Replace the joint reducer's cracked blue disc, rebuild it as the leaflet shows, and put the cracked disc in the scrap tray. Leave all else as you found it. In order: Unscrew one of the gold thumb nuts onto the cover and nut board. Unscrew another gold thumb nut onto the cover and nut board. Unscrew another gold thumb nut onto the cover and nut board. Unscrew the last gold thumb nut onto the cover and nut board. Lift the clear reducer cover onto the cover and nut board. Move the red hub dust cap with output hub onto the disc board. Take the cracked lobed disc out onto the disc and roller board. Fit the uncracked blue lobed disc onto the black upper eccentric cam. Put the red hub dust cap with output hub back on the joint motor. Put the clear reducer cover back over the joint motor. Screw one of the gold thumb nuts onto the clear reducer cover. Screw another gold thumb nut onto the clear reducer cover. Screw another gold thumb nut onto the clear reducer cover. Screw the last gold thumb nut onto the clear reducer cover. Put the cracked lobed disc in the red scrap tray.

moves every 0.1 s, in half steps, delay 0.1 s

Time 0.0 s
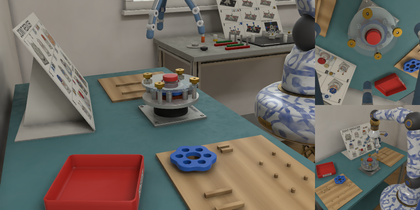C521 R509534478501600500533500406142t500418647i571541647m429541647e588459488

hold
B502505500
B506517500
B511531500
B515541499
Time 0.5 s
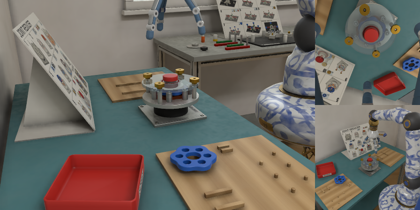C521 R509534473501600500533500406142t500418647i571541647m429541647e588459485

B515543499
B513538499
B509526500
hold
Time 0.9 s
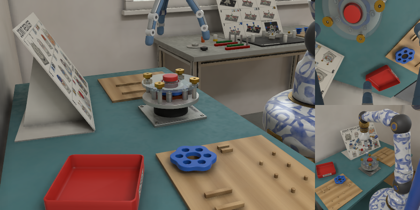C521 R509534455501600500533500406142t500418647i571541647m429541647e588459467

hold
hold
hold
hold
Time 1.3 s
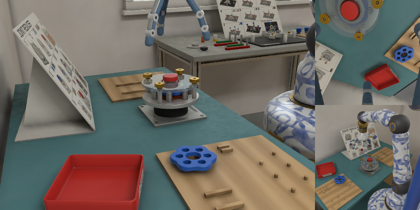C521 R508534454501600500533500406142t500418647i571541647m429541647e588459464

hold
R502502511500516500500t500504500i497498500m503498500
R504506521500534500500t500509500i492495500m508495500
R505510527500562500500t500512500i490494500m510494500
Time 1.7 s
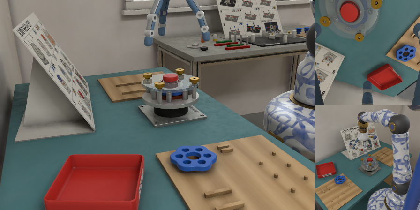C521 R509534455501600500525500403142t500421647i569540647m431540647e588459464

R505512527500586500500t500510500i491495500m509495500
R507514526500604500500t500507500i491495500m509495500
R507516526497614499500t500505500i491495500m509495500
R505516527497616499500t500505500i491495500m509495500
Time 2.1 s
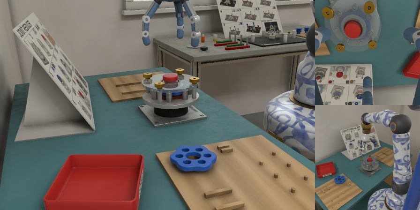C521 R510537461501600500460500408115t500433647i556533647m444533647e589459465

R505514527500616500500t500506500i491495500m509495500
R507516526500616500500t500507500i491495500m509495500
R505516527500616500500t500508500i491495500m509494500
R505516527499618498500t500508500i490494500m510494500
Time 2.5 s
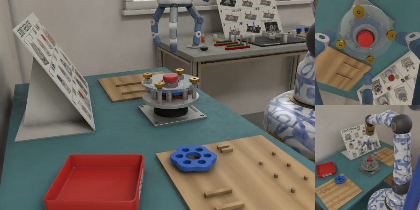C521 R511541467500600499404500470094t500441647i546526647m454526647e590458465

R505516527499618498500t500508500i490494500m510494500
R507514526500616500500t500508500i490494500m511494500
R507514526500616500500t500508500i489494500m511494500
R505516527500616500500t500511500i489494500m511494500
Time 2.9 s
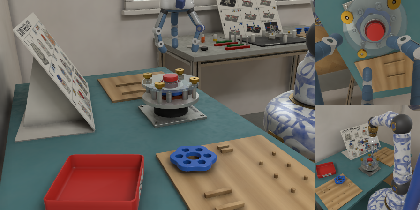C521 R513544473500600499416501555069t500451647i534520647m466519647e590458466

R505516527500616500500t500512499i495497499m505497499
R507516526500616500500t500513499i495497499m505497499
R506516525500616500500t500512500
R506518525499616498500t500507498i487493496m513493496
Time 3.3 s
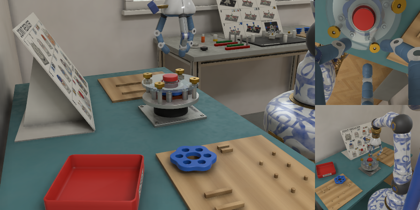C521 R514548478500600499488501599046t500466646i526515646m474515646e590458466

R506518525499614498500t500501500i499499500m501500500
R506518525500608500500t500502500i499499500m501499500
R505520523502598499500t500513496i488493494m512493494
R503522517502574499500t500500501i503502501m497502501
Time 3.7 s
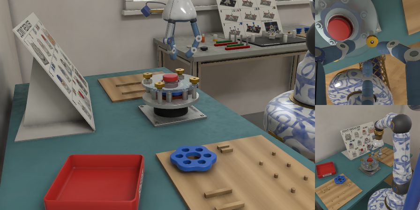C521 R515552484500600499565500576035t500471646i521512645m479512645e588459466

R503522512500548500500t500498501
R502512508500522500500
hold
hold
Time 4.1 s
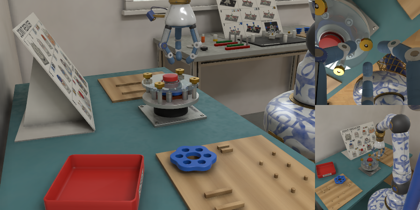C521 R515555486501600500585500553038t500472646i523513646m477514646e587459466

hold
hold
R501516497
R501530494
R501530494
